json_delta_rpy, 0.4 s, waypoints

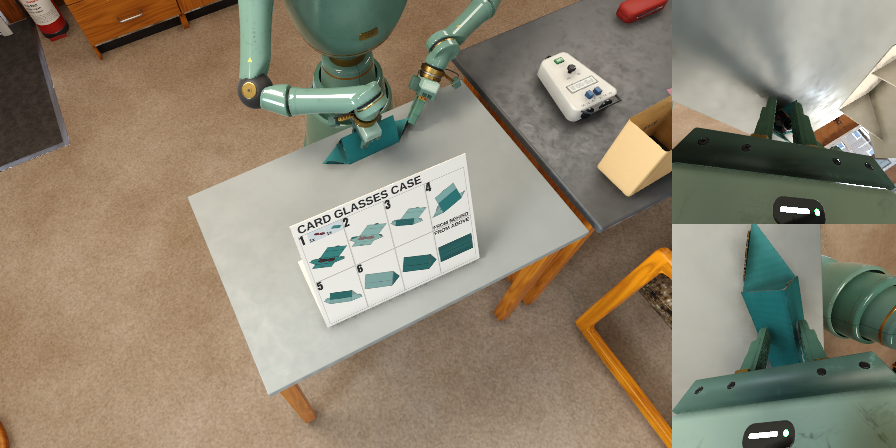R 380 -150 49, -24 0 -97, -97 -1 24, 40. L 379 19 31, 32 -59 -74, 75 -31 58, 22. Base. Camera 1178 -553 1201, -45 17 -88, 45 89 -6

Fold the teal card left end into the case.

{"right": {"position": {"x": -0.7, "y": -0.3, "z": -3.3}, "rotation": {"roll": 0.0, "pitch": 0.3, "yaw": 0.0}, "grip": 0.35}, "left": {"position": {"x": 1.8, "y": -13.7, "z": 7.2}, "rotation": {"roll": -6.5, "pitch": 2.4, "yaw": -5.1}}}
